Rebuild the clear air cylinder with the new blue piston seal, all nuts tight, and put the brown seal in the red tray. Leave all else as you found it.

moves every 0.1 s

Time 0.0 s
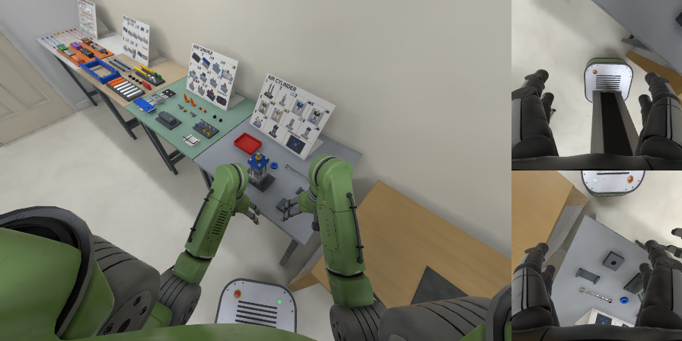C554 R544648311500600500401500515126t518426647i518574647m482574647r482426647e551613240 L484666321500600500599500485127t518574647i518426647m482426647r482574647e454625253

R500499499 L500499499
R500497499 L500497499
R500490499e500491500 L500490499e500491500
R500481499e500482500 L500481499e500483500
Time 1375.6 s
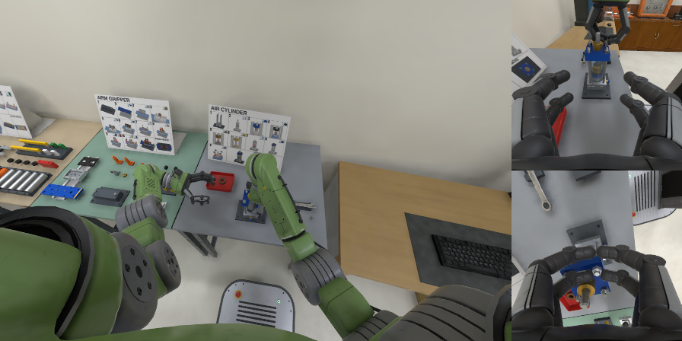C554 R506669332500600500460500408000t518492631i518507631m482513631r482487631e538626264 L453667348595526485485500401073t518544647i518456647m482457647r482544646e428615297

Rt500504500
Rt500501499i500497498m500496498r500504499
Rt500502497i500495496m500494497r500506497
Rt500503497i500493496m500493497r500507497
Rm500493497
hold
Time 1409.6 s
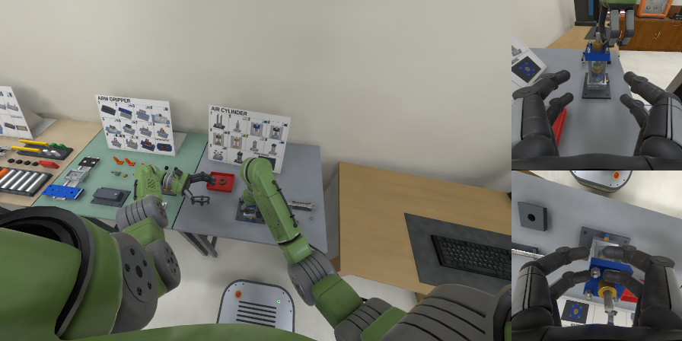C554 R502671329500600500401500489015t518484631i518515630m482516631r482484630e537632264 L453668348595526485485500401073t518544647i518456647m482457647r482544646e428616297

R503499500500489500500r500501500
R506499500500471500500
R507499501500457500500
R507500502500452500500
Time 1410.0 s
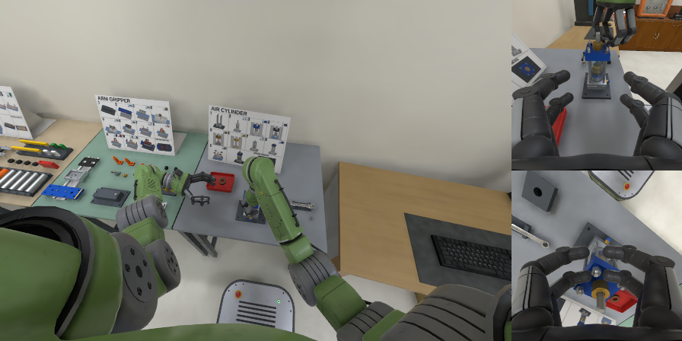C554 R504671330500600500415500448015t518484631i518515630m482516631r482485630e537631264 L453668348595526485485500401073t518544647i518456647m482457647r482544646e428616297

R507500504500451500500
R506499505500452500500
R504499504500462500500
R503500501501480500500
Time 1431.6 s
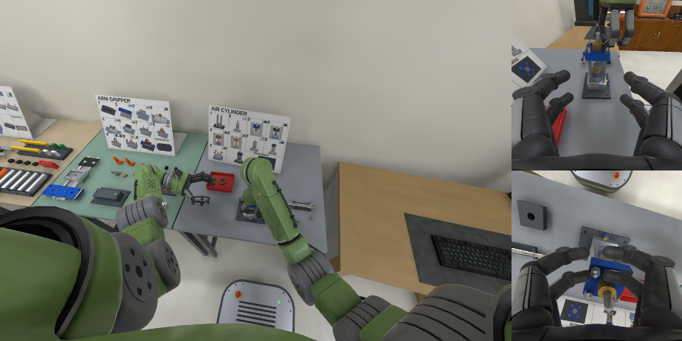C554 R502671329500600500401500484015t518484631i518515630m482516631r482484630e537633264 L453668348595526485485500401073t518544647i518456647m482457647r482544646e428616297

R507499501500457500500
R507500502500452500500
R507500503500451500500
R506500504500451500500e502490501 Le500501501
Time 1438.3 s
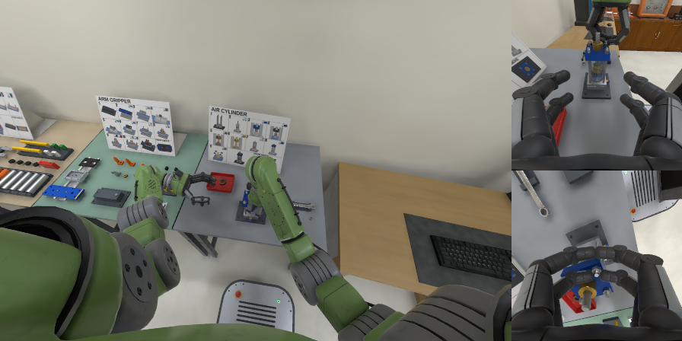C554 R505672331500600500444500417000t518493630i518505630m482511631r482487631e538630264 L453669348595526485485500401073t518544647i518456647m482457647r482544646e428617297

R495500494500548500500t500505497i500492495m500489494r500510494
R494500494500549500500i500492495m500488494r500511494
R494500496500549500500t500506496i500491494m500488493r500512493
R495500497500538500500i500490494m500487493r500513493
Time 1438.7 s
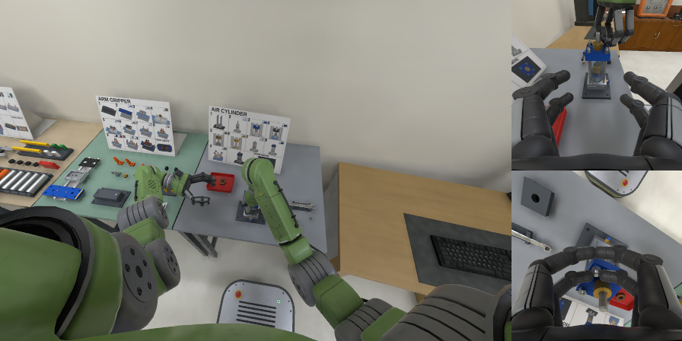C554 R503672329500600500404500472000t518493629i518505630m482511631r482487631e537632264 L453669348595526485485500401073t518544647i518456647m482457647r482544646e428617297

R498500498500520500500t500507496i500489493m500486492r500514492
R500500498r500515492
Rt500508495i500488492m500485491r500515491
Rm500484490r500516491
Rt500507496i500489493m500486492r500515492
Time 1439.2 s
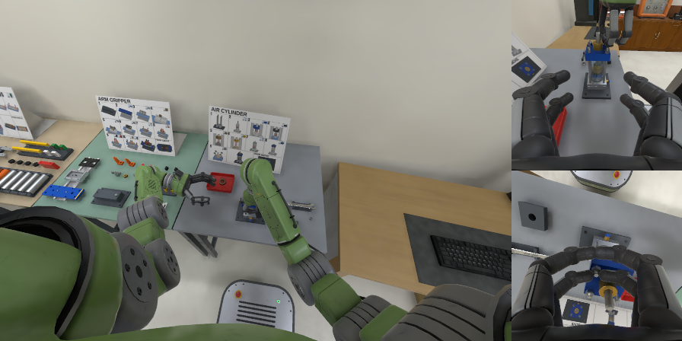C554 R502672329500600500401500489000t518494629i518504629m482511631r482487631e537633264 L453669348595526485485500401073t518544647i518456647m482457647r482544646e428617297

Rt500500498i500498497m500493495r500508495
Rt500493501i500508501m500502499r500500499
Rt500491501i500511501m500505500r500497500
Rm500505500
Ri500506501r500497501
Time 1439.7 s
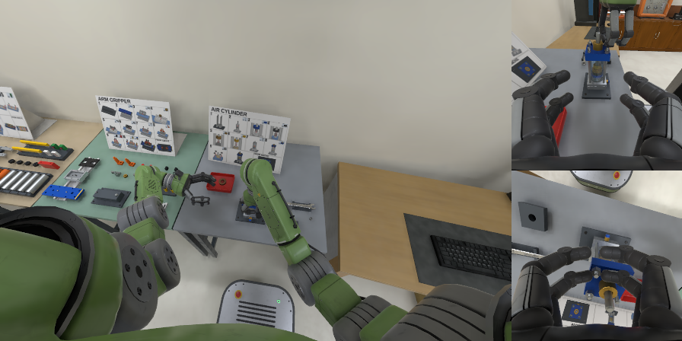C554 R502672329500600500401500489009t518486630i518512630m482513630r482486630e537633264 L453669348595526485485500401073t518544647i518456647m482457647r482544646e428617297

hold
hold
R503499500500489500500
R506499500500471500500
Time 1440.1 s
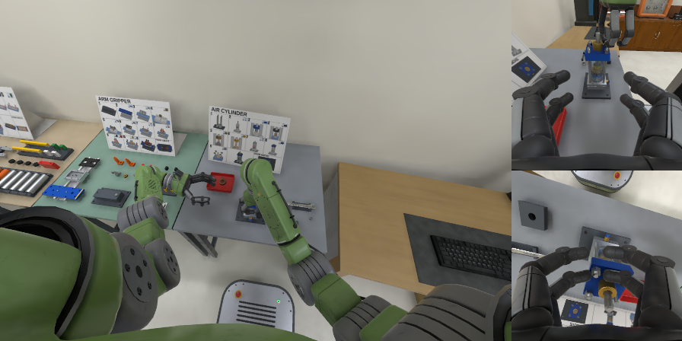C554 R502672329501600500401500484015t518484630i518515630m482516630r482484631e537633264 L453669348595526485485500401073t518544647i518456647m482457647r482544646e428617297

R507499501500457500500
R507500502500452500500
R507500504500451500500
R506500504500452500500
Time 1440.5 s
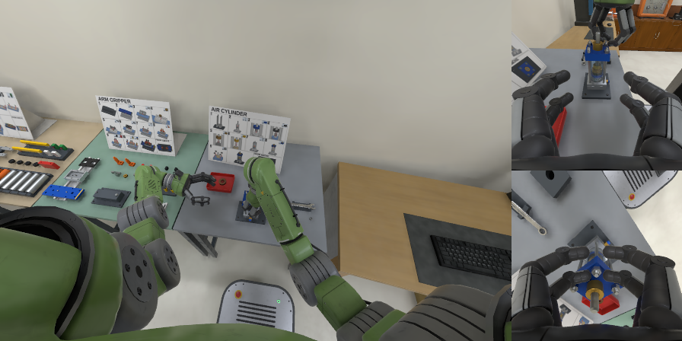C554 R505672331501600500431500427015t518484630i518515630m482516630r482484631e538631264 L453669348595526485485500401073t518544647i518456647m482457647r482544646e428617297

R504499504500462500500
R503499502500480500500
hold
R501499498
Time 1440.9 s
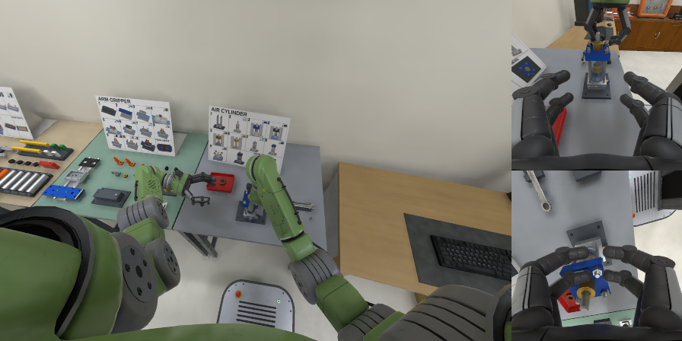C554 R506672332501600499461500408015t518484630i518515630m482516630r482484631e538629265 L453669348595526485485500401073t518544647i518456647m482457647r482544646e428617297

hold
Rt500506500i500495500m500495500r500505500
hold
R500500499i500495500m500495500r500505500
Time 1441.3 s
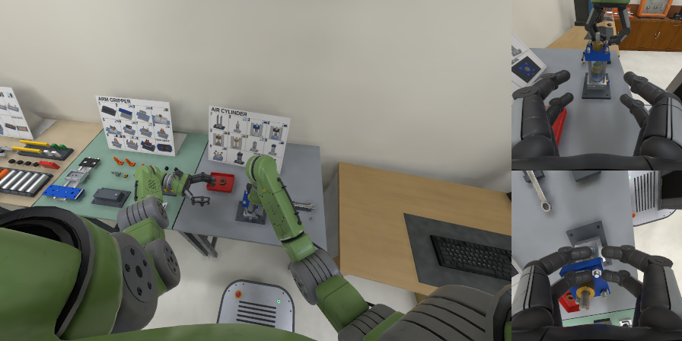C554 R506672332501600500460500408008t518488630i518512631m482513631r482487631e538629265 L453669348595526485485500401073t518544647i518456647m482457647r482544646e428617297

Rt500503500i500495500m500495500
Rt500503500i500495500m500499500r500500499
Rt500503500i500495500m500500499r500500499
Rt500504500i500496500m500500499
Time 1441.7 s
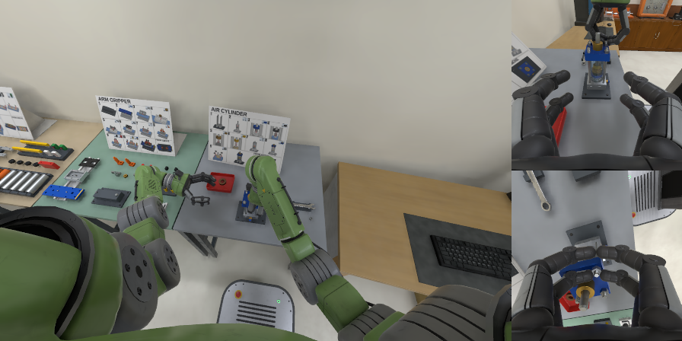C554 R506672332501600500460500408000t518492630i518508631m482511631r482487631e538629265 L453669348595526485485500401073t518544647i518456647m482457647r482544646e428617297

Rt500504500i500497500
R501499499t500502498i500495497m500494498r500506498
Ri500495496r500506498
Rt500502498i500493496m500493498r500507498
Rt500503498m500492497r500507497
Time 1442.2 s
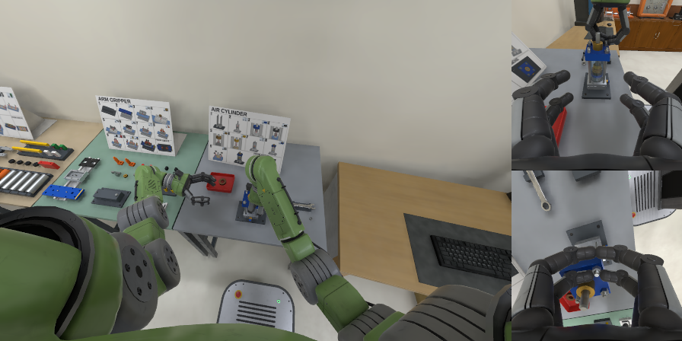C554 R506672332501600500460500408000t518493630i518505630m482511631r482488631e538629265 L453669348595526485485500401073t518544647i518456647m482457647r482544646e428617297

R500500497500511500500t500504498i500493496m500492496r500508496
R498500495500529500500m500491495r500509495
R497500494500543500500t500505497i500492495m500490495r500510495
R496500494500548500500m500489494r500511494
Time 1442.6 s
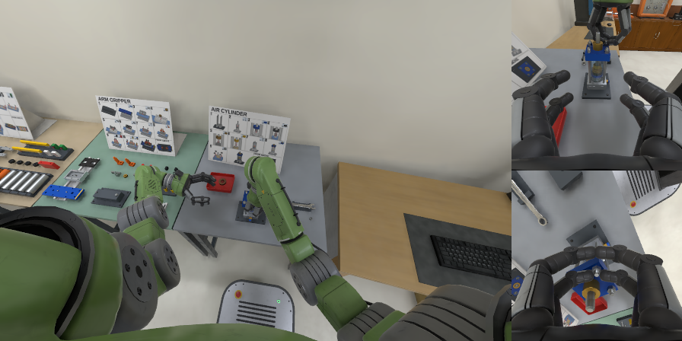C554 R505672331500600500431500427000t518493630i518505630m482511631r482488631e538631264 L453669348595526485485500401073t518544647i518456647m482457647r482544646e428617297

R495500494500549500500t500506496i500491494
R494500495500549500500i500490494m500488493r500512493
R495500496500538500500t500507496i500489493m500487493r500513493
R498500497500519501500i500488493m500486492r500514492
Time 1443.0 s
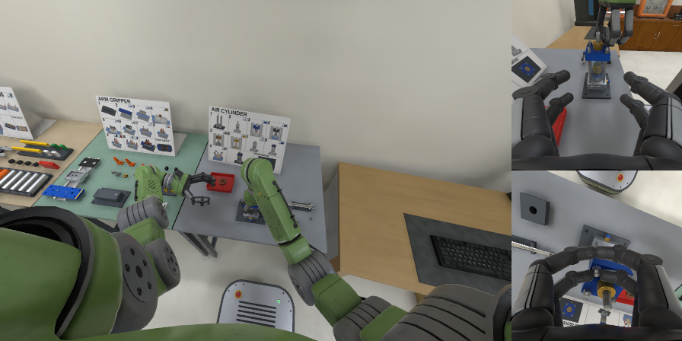C554 R502672329501600500401501484000t518493630i518505630m482511631r482488631e537633264 L453669348595526485485500401073t518544647i518456647m482457647r482544646e428617297

Rt500508495i500488492m500485491r500515491
R501500498500500500500i500487492r500516491
Rt500509494i500486490m500484490r500516490
Rm500483490r500517490
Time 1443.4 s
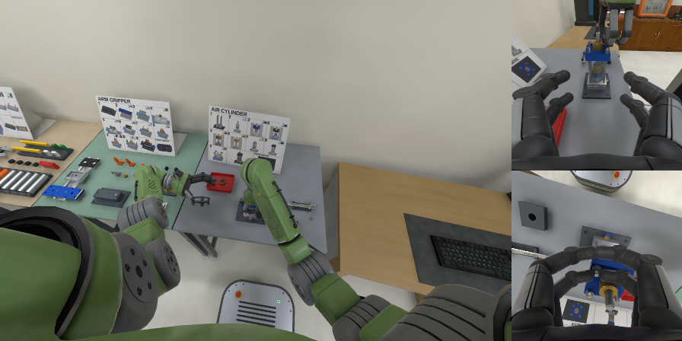C554 R502672329500600500401500489000t518494630i518505630m482511631r482488631e537633264 L453669348595526485485500401073t518544647i518456647m482457647r482544646e428617297

Rt500508495i500488492m500485491r500515491
Rt500501498i500497496m500492495r500508495
Rt500494500i500507500m500501499r500500499
Rt500491501i500511501m500505500r500497500
Rr500496500
Ri500506501
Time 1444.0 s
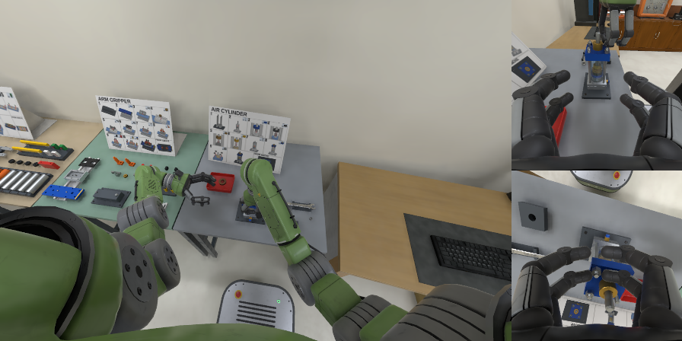C554 R502672329500600500401500489011t518486631i518513631m482514631r482486631e537633264 L453669348595526485485500401073t518544647i518456647m482457647r482544646e428617297

Rr500498500
Rr500500499
R502499500500490500500r500501500
R505499500500471500500
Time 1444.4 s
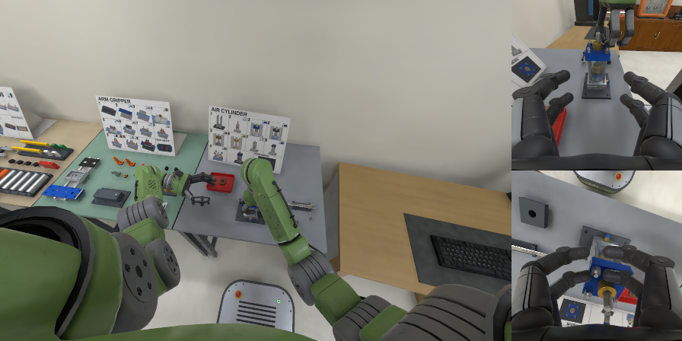C554 R503672329500600500402500479015t518484631i518515631m482516631r482484630e537633264 L453669348595526485485500401073t518544647i518456647m482457647r482544646e428617297

R507499501500457500500
R507499502500452500500
R507499503500451500500
R506500504500451500500
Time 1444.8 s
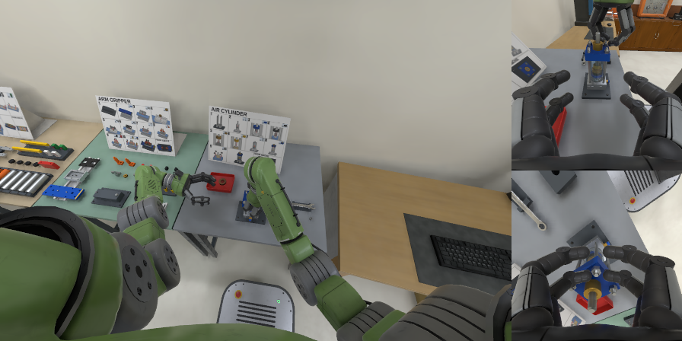C554 R505672331501600500438500422015t518484631i518515631m482516631r482485631e538631264 L453669348595526485485500401073t518544647i518456647m482457647r482544646e428617297

R504500504500462500500
R502499502500481500500
hold
hold
Rt500503500i500497500m500497500r500503500
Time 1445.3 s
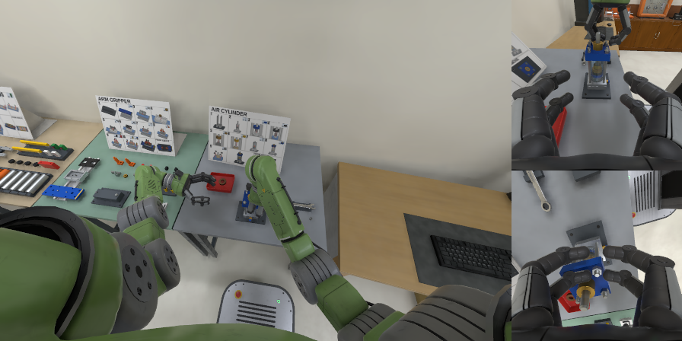C554 R506672332501600500460500408015t518484631i518515631m482516631r482485631e538629265 L453669348595526485485500401073t518544647i518456647m482457647r482544646e428617297

Rt500505500i500495500m500494500r500505500
Rt500505500i500495500r500505500
Rt500504500i500495500m500494500r500505500
Rt500504500i500495500m500499500r500500499
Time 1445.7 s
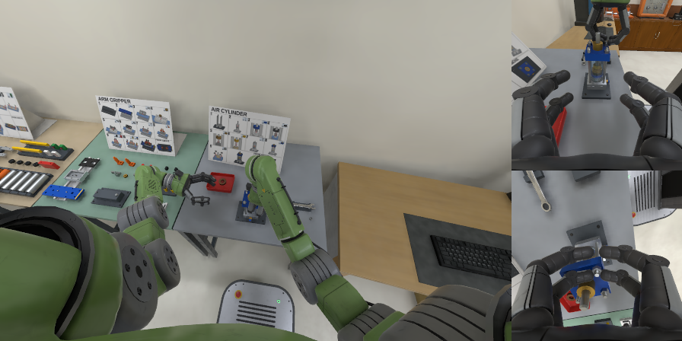C554 R506672332501600500460500409004t518490631i518510631m482512632r482488631e538629265 L453669348595526485485500401073t518544647i518456647m482457647r482544646e428617297

Rt500504500i500495500m500499499r500500499
Rt500504500i500495500
Rt500499499i500499499m500497498r500502499
Rt500502497i500495496m500493496r500506497
hold
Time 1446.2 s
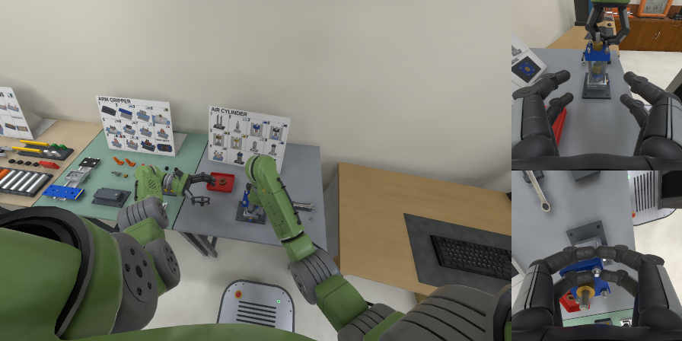C554 R506672332501600500460500409000t518493630i518506630m482511631r482488631e538629265 L453669348595526485485500401073t518544647i518456647m482457647r482544646e428617297

Rt500503498i500495497m500492497r500507497
Ri500495497m500491496r500508496
R501499499500503500500t500504498i500494497r500509496
R499500496500519500500i500494497m500490495r500510495
R498500494501537500500i500493496m500489494
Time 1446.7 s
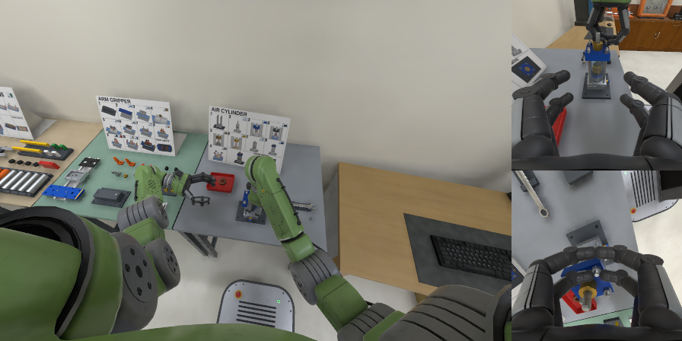C554 R505672331501600500444500417000t518493629i518505629m482511631r482488631e538630265 L453669348595526485485500401073t518544647i518456647m482457647r482544646e428617297

R496500493501546500500t500505497i500492495m500488493r500511494
R495500494500548501500r500512493
R494500495500549501500t500506497i500491495m500487493r500513493
R494500496500546500500t500506496i500490494m500486492r500514492
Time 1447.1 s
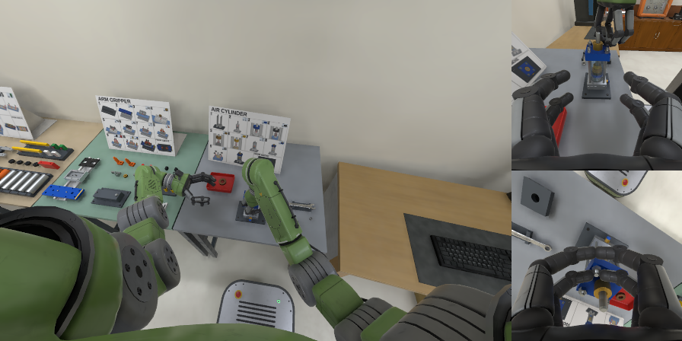C554 R503672329500600500404500472000t518494629i518505629m482511631r482488631e537633264 L453669348595526485485500401073t518544647i518456647m482457647r482544646e428617297

R496500497500529500500t500507496m500485492r500515492
Ri500489493m500485491r500516491
Rt500508495i500488492m500484490
Ri500487492m500483490r500517490
R501500498499500500500m500483490
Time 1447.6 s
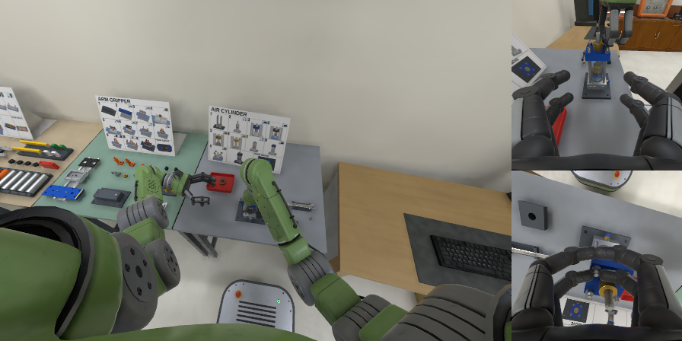C554 R502672329500600500401500489000t518494629i518504629m482511631r482487631e537633264 L453669348595526485485500401073t518544647i518456647m482457647r482544646e428617297

Rt500504497i500493495m500488492r500513492
Rt500496500i500503499m500497497r500504497
Rt500491501i500510501m500504499r500498499
Ri500511501m500505499r500497499
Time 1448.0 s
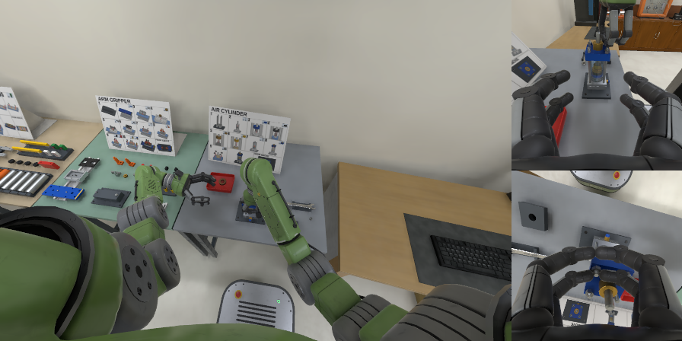C554 R502672329501600499401500489001t518490630i518507629m482511630r482487631e537633264 L453669348595526485485500401073t518544647i518456647m482457647r482544646e428617297

Ri500508502m500506500
Rm500503500
R501499499
R501499499501497500500
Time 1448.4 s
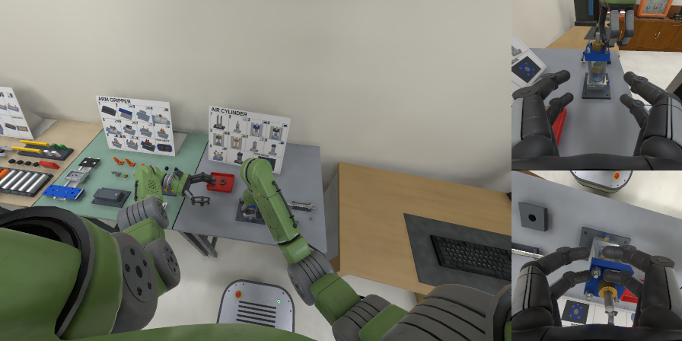C554 R502672329500600499401500489014t518485630i518515631m482516630r482484630e537633264 L453669348595526485485500401073t518544647i518456647m482457647r482544646e428617297

R504499500500481500500
R507499500500463500500
R508499502500453501500
R507499503500451501500
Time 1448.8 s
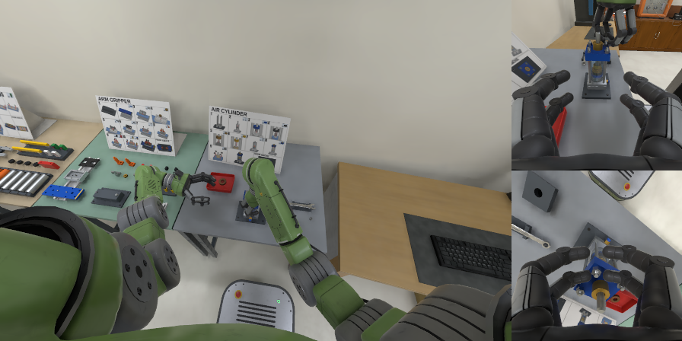C554 R504672329501600500410500456014t518485630i518515631m482516630r482484630e538632264 L454669348595526485485500401073t518544647i518456647m482457647r482544646e428617297

R506499505500451500500
R505500504500454500500
R503500503501471500500
R502499501501489500500
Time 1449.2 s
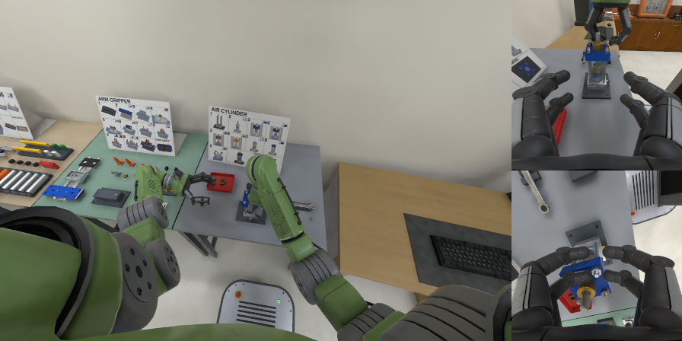C554 R506672331500600499457499410014t518485630i518515631m482516630r482484630e538630265 L453669348595526485485500401073t518544647i518456647m482457647r482544646e428617297

hold
R501499498
Rt500504500i500497500m500498500r500502500
Rt500506500i500495500m500495500r500505500
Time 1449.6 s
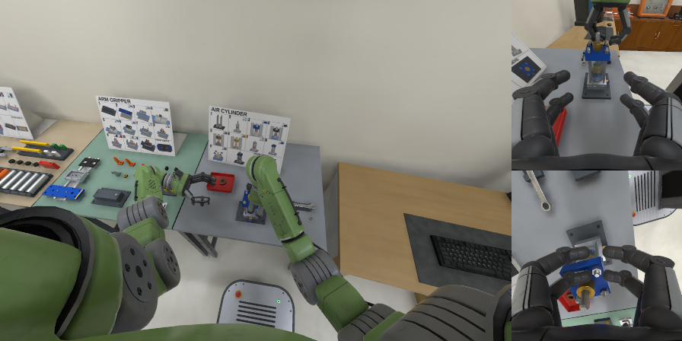C554 R506672332500600500460500408013t518485630i518515631m482516630r482485630e538630264 L453669348595526485485500401073t518544647i518456647m482457647r482544646e428617297

Ri500495500
Rt500504500i500495500m500495500r500505500
Rt500503500i500495500m500495500r500500501
Rt500503500i500495500m500501500r500499500
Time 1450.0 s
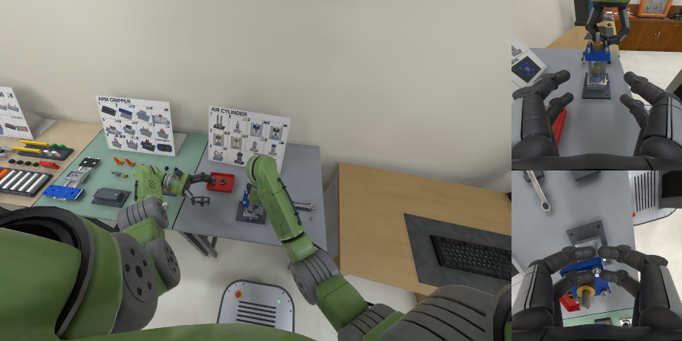C554 R506672332500600500460500408001t518492630i518509631m482512631r482488631e538630264 L453669348595526485485500401073t518544647i518456647m482457647r482544646e428617297

Rt500503500i500495500m500500499
Rt500499500i500499499m500498499r500502499
Rt500504496i500492494m500490495r500510495
Rt500512491i500481485m500479487r500521487
Rt500518485i500473476m500470476r500530476
Rt500519485i500473476m500468473r500532473
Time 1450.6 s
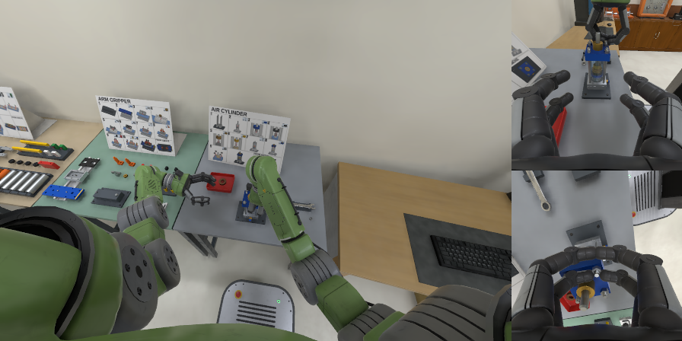C554 R506672332500600500460500408000t518494629i518504629m482511631r482488631e538630264 L453669348595526485485500401073t518544647i518456647m482457647r482544646e428617297

R501500498500503500500
R500500496500519500500t500518486
R498500494500537500500
R496500493500547500500
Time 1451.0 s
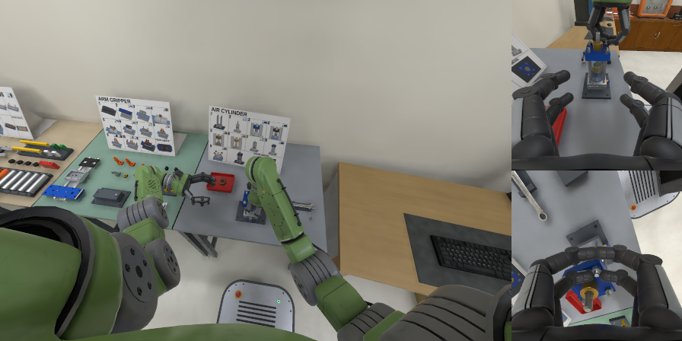C554 R505672331500600500438500422000t518495629i518504629m482511631r482488631e538631264 L454669348595526485485500401073t518544647i518456647m482457647r482544646e428617297

R495500494500549500500
R495500495500548500500r500532473
R494500496500545500500
R497500497500529500500
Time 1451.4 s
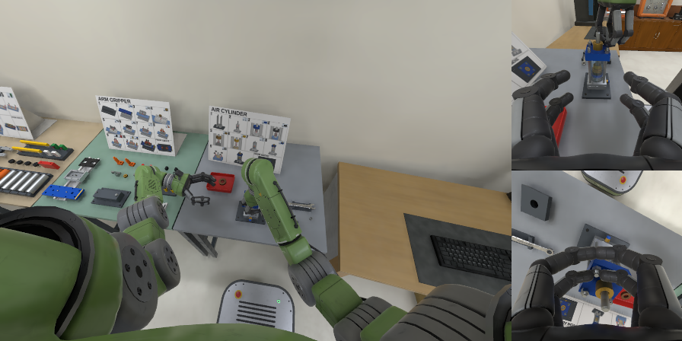C554 R503672329501600500402501479000t518495629i518504629m482511631r482487631e537633264 L453669348595526485485500401073t518544647i518456647m482457647r482544646e428617297

R499499498500512501500
hold
hold
Rt500517486m500469473
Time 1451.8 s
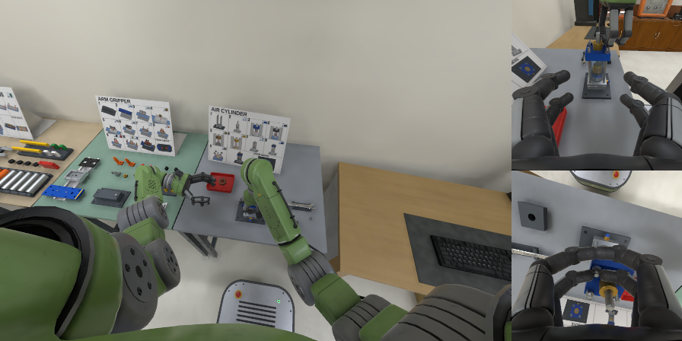C554 R502672329500600500401500489000t518495629i518504629m482511631r482488631e537633264 L453669348595526485485500401073t518544647i518456647m482457647r482544646e428617297

Rt500511491i500480484m500475481r500525481
Rt500500498i500497496m500491493r500510493
R501500498t500491502i500510501m500503499r500498499
Rt500491502i500511502m500505499r500497499
R501499498m500506500r500496500
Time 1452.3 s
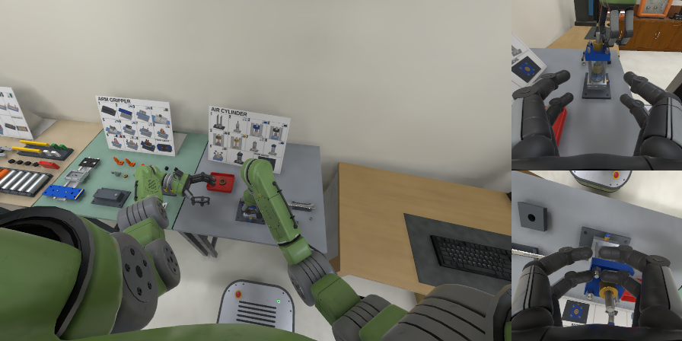C554 R502672329500600500401500489009t518487630i518512630m482514630r482486630e537634264 L453669348595526485485500401073t518544647i518456647m482457647r482544646e428617297

Rm500504501
Rm500501500r500499500
R501499499500497500500
R504499500500480500500i500501500m500499500
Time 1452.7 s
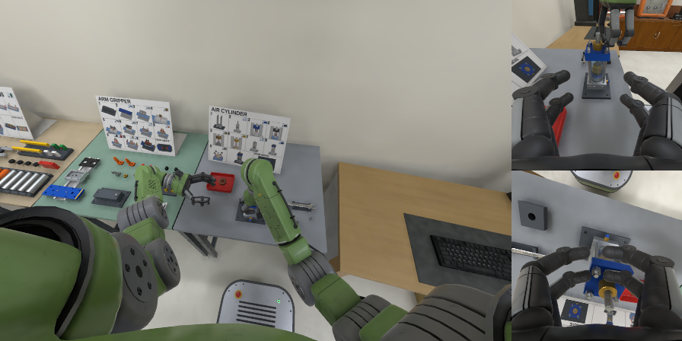C554 R502672329500600500401500485014t518485631i518515630m482516630r482484630e537633264 L453669348595526485485500401073t518544647i518456647m482457647r482544646e428617297

R506500501500463500500
R508500502500453500500
R507499503500451500500
R506499504500451500500
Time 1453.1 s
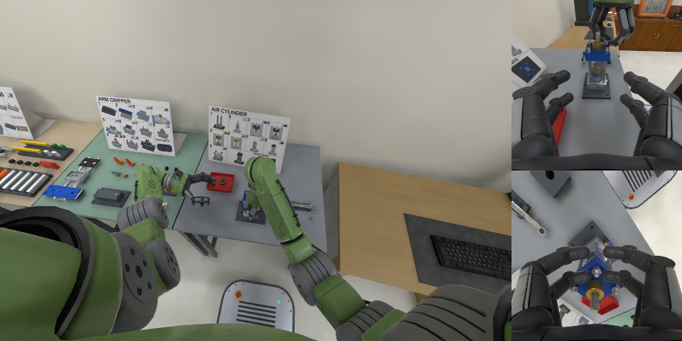C554 R505672330500600500425500433015t518485631i518516630m482515630r482484630e538631264 L453669348595526485485500401073t518544647i518456647m482457647r482544646e428617297

R505499504500455500500
R503500503501471500500
R502499501501489500500
R501499499
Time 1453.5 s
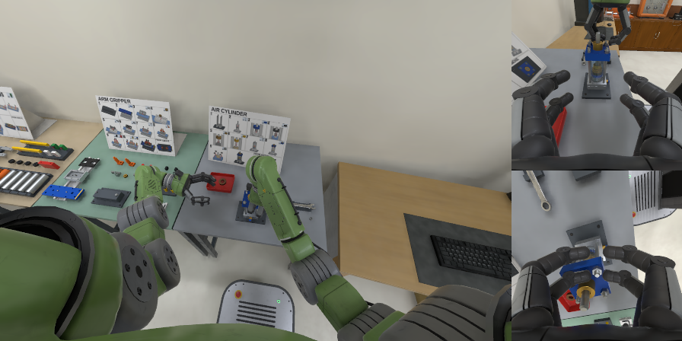C554 R506672332500600500460500408015t518485631i518516630m482515630r482484630e538630264 L453669348595526485485500401073t518544647i518456647m482457647r482544646e428617297

hold
Rt500503500i500497500m500497500r500502500
Rt500505500i500495500m500495500r500505500
hold
Rt500504500i500495500m500495500r500505500
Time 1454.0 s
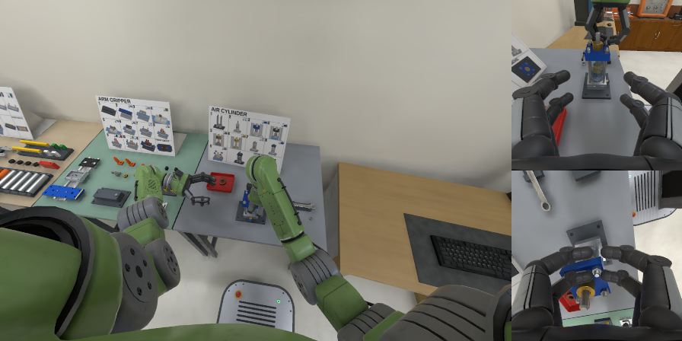C554 R506672332500600500460500408007t518489631i518512631m482512631r482488630e538630264 L453669348595526485485500401073t518544647i518456647m482457647r482544646e428617297

Rt500503500i500495500m500500501r500505500
Rt500503500i500495500m500500499r500500499
Rt500504500i500495500m500500499r500500499
Rt500504500
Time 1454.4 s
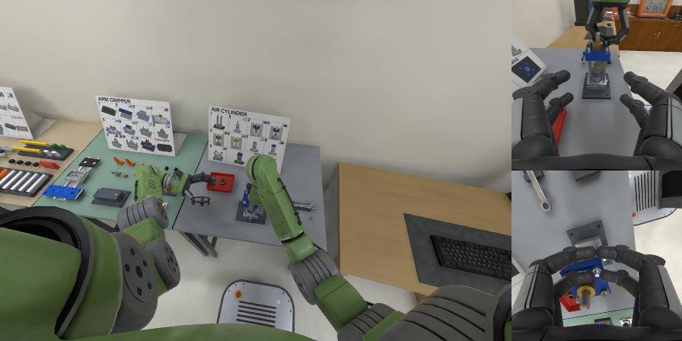C554 R506672332500600500460500408000t518493631i518507631m482512631r482488631e538630264 L453669348595526485485500401073t518544647i518456647m482457647r482544646e428617297

Rt500501498i500497498m500495498r500505498
Rt500507494i500487491m500485492r500515492
Rt500514488i500477481m500476483r500525483
Rt500518484i500473474m500469474r500531474
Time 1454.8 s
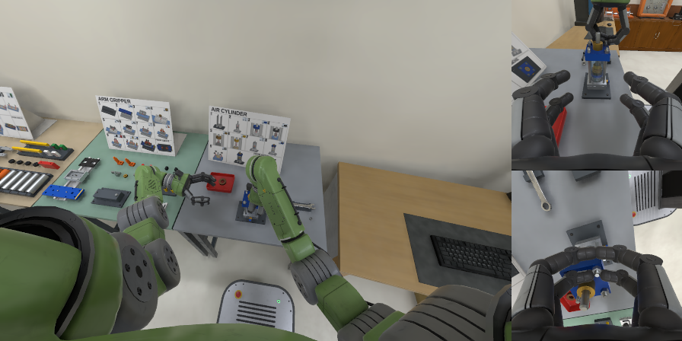C554 R506672332500600500460500408000t518494629i518504629m482512631r482488631e538630264 L453669348595526485485500401073t518544647i518456647m482457647r482544646e428617297

R500500498500503500500i500473475
R499500496500519500500t500517486i500474477
R497500493500537500500i500474477
R495500493500547500500
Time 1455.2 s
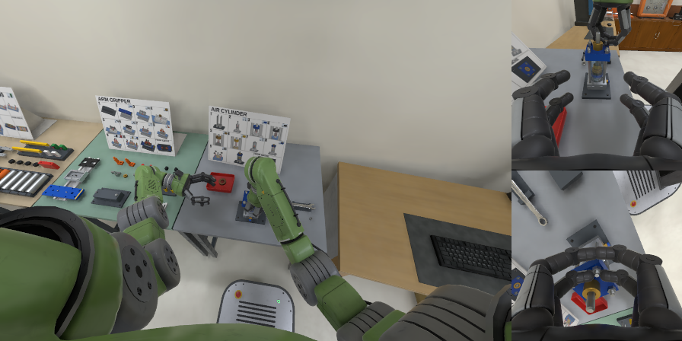C554 R505672330500600500431500428000t518495629i518504629m482512631r482488631e538631264 L453669348595526485485500401073t518544647i518456647m482457647r482544646e428617297

R494500493500548500500
R494500494500548500500
R493500495500545500500
R496500497500529501500
